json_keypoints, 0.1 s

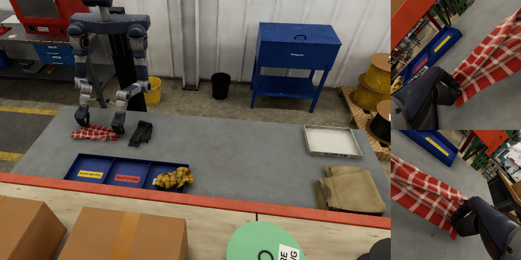R 519 -91 17, 3 0 -100, 98 -18 3, 0, tips 16 45 121, 21 54 125, 5 52 124, -13 49 122, -27 51 109. L 561 143 16, 1 0 -100, -99 17 -1, 0, tips 19 -44 123, 20 -57 126, 5 -53 124, -13 -50 122, -27 -51 109. Base. Camera 1684 790 1183, -71 -9 -70, -11 99 -2
{"right": {"points": [515.6, -90.7, 136.5, 509.4, -89.4, 16.3, 529.0, -93.0, 16.9], "thumb": [15.5, 44.6, 121.5], "index": [20.8, 54.5, 125.2], "middle": [4.9, 52.4, 123.6], "ring": [-12.6, 49.3, 122.1], "little": [-27.4, 50.6, 108.7]}, "left": {"points": [559.1, 143.8, 136.3, 550.7, 144.9, 16.2, 570.4, 141.5, 16.5], "thumb": [18.7, -44.0, 122.5], "index": [19.7, -57.0, 125.6], "middle": [5.5, -53.1, 124.2], "ring": [-12.8, -50.0, 121.7], "little": [-27.2, -51.4, 109.4]}, "base": [0.0, 0.0, 0.000]}

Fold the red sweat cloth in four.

{"right": {"points": [523.4, -90.2, 159.6, 516.1, -89.4, 39.4, 535.8, -92.7, 39.8], "thumb": [20.5, 77.5, 101.5], "index": [19.5, 31.5, 114.0], "middle": [5.1, 43.6, 119.3], "ring": [-12.6, 49.8, 122.1], "little": [-27.5, 50.6, 108.7]}, "left": {"points": [561.8, 144.3, 160.3, 554.1, 145.7, 40.1, 573.9, 142.5, 40.5], "thumb": [21.4, -78.0, 101.5], "index": [19.7, -32.0, 113.6], "middle": [5.2, -43.9, 119.3], "ring": [-12.8, -49.0, 121.7], "little": [-27.9, -52.1, 109.4]}, "base": [0.0, 0.2, 0.000]}
